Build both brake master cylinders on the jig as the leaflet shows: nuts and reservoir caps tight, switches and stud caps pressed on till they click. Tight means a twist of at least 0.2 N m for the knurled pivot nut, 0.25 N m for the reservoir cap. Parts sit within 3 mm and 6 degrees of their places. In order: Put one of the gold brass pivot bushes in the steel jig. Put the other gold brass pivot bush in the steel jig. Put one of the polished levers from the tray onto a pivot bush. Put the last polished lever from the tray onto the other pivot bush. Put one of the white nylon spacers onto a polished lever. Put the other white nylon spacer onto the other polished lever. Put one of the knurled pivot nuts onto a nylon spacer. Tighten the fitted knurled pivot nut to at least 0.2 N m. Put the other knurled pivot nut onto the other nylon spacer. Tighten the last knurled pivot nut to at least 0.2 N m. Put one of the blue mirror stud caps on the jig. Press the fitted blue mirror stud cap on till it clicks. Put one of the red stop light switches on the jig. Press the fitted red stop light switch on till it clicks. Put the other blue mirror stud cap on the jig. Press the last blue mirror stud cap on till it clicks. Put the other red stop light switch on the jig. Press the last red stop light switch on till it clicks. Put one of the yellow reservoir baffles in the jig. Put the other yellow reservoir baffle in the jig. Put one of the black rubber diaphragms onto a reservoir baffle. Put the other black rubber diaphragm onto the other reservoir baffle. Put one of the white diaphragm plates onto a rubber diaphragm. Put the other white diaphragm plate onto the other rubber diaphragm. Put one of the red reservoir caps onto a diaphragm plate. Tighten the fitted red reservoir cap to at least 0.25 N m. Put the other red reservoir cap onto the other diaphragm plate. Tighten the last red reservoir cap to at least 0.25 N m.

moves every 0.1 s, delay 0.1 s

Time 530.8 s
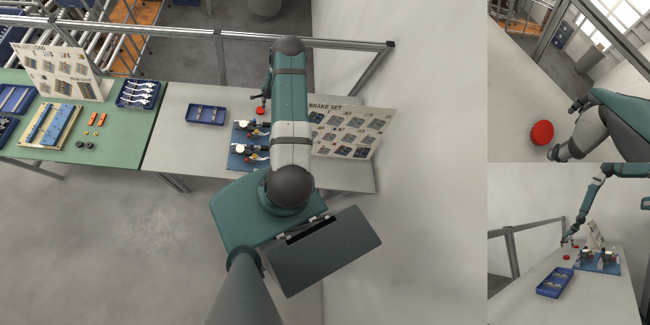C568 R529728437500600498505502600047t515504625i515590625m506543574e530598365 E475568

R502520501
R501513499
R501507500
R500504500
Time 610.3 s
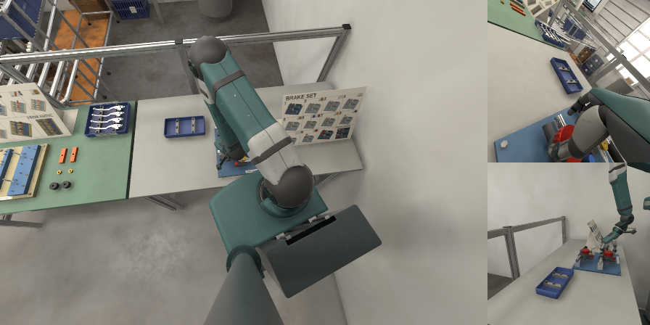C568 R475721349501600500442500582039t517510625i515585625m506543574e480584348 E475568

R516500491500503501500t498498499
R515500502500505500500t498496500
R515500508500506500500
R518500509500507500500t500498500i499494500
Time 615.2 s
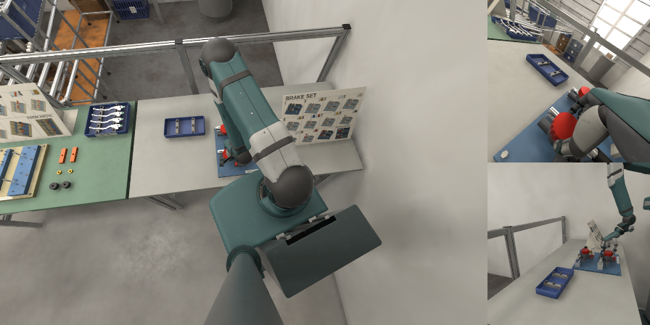C568 R479721350480598495475500597031t512516624i516579625m506545563e485588353 E475568

hold
Rt508521496i501479496
hold
hold
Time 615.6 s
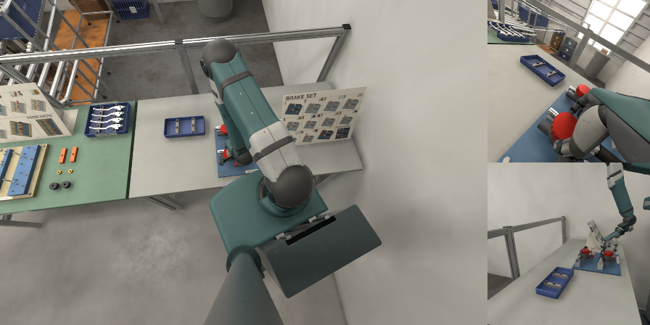C568 R479721350477597495478500598031t513516624i515579625m506545563e486588353 E475568

R501501500499505504500
R502501500499509506500t508520496
R502501500499507505500
hold
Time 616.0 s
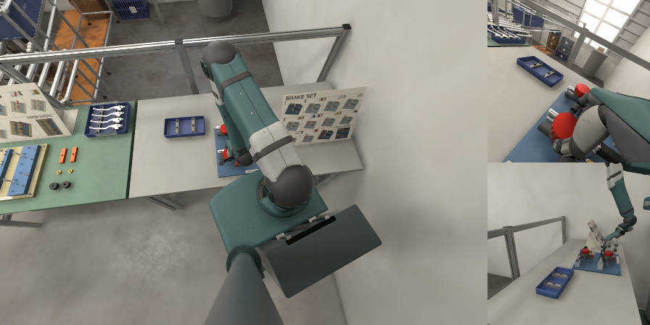C568 R479721350471596496486500599031t514516624i515579625m506545563e486590353 E475568

hold
R502501500499504503500
R503501499499507505500
R503501499499506504500
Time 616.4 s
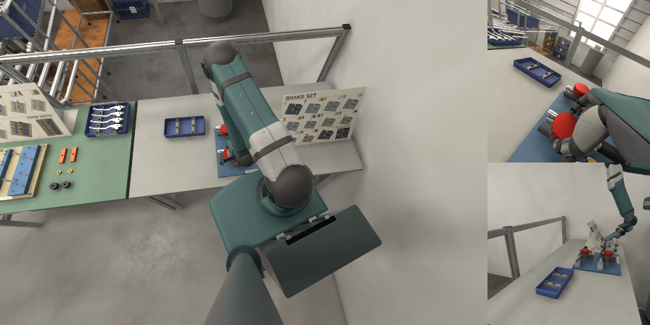C568 R479721350468595497489500599031t514516624i515579625m506545563e486591354 E475568

hold
R502500500
Rt508520497
hold
hold
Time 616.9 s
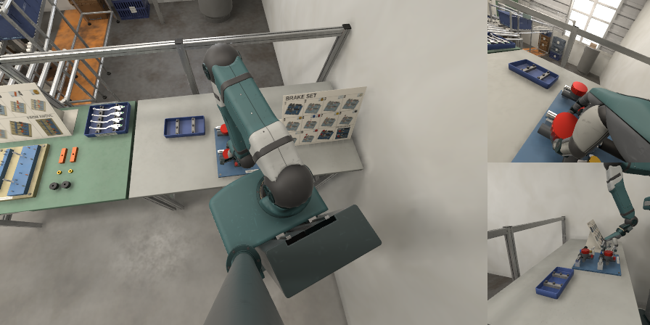C568 R480721350466594497492500600031t514517624i515579625m506545563e486592354 E475568

Rt504510499i500489499
Rt499500500i500500501
Rt500498500i500502500
Rt500496500i500503500
Rt500488500i500509500m500499503
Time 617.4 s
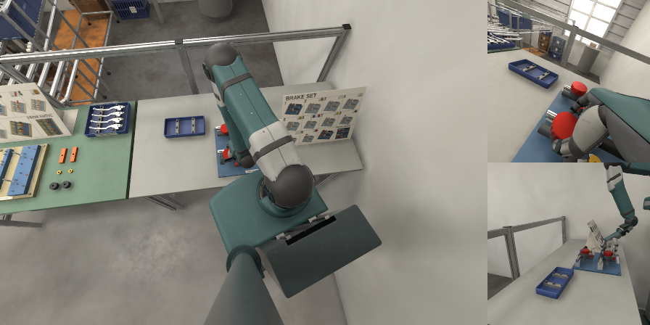C568 R480721350466594497493500600036t514513624i515583626m506545563e486592354 E475568

Rt501489500i500510500m500500506
Rt501493500i500504500m500499507
R500500500t501499500m500500506
R500494500m500500505
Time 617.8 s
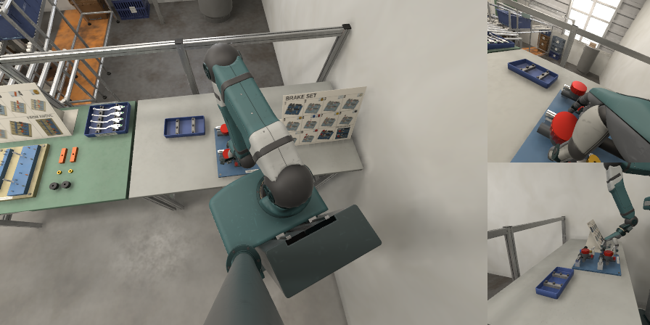C568 R480721350466594497493500600047t515505624i515590626m506544571e486592354 E475568

R500485500
R491481502499497499500t500487500i500512499m500500502
R474484507499491497500t500483499i500516498
R462488511499486495500m500500501
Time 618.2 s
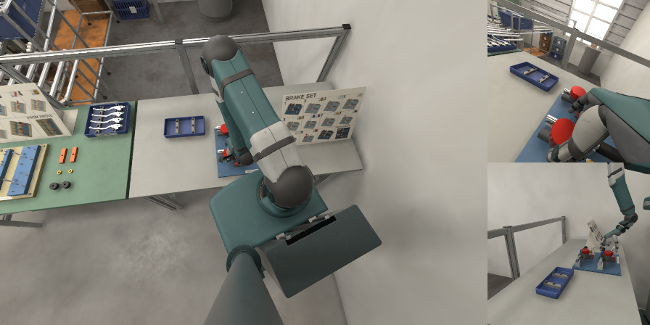C568 R473714352469595494485501599067t515492624i515603625m506544574e485582350 E475568

R458490514500485494500
R462489519501485493500
R468489525502486491500i500501500
R483487528502487490500
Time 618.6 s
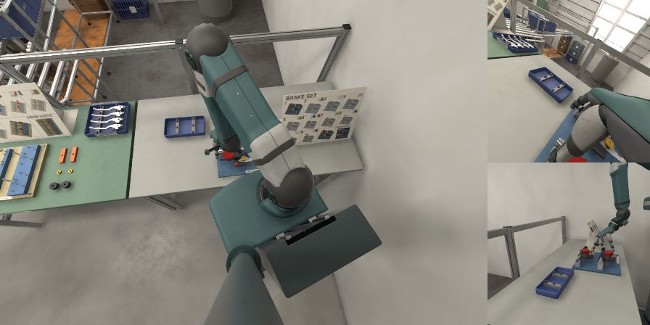C568 R459710361482598490464503593072t515488623i515606624m506544574e481571342 E475568

R504484526504489489500
R520482516505491490500
R524482501505491492500
R521485492505493494500
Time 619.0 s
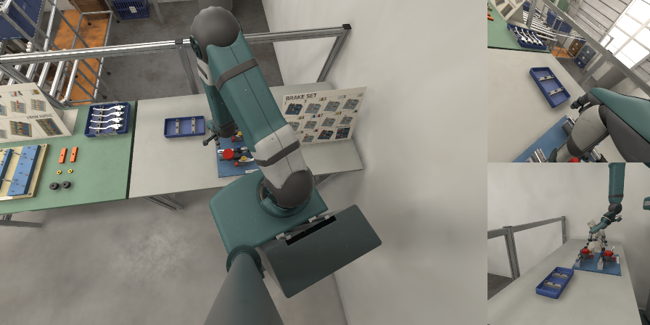C568 R466704366496600495453503588071t515488623i515605624m506544574e488563340 E475568

R516490490505495497500
R511494492503496498500
R507497496
R504498498501499499500
